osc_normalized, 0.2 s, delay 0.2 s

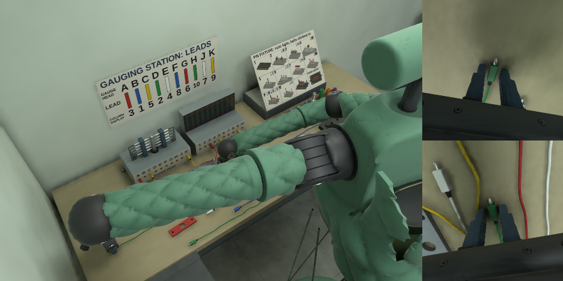R 516 329 20, 0 0 -100, -96 -28 0, 22. L 349 876 16, 0 0 -100, 96 29 0, 22. Base. Camera -452 634 1332, 68 -17 -72, -29 -96 -5

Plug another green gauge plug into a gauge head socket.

[0.001, -0.002, -0.001, 0.000, 0.000, 0.000, 1.00, -0.001, 0.002, -0.006, 0.000, 0.000, 0.000, 1.00, 0.000, 0.000, 0.000]
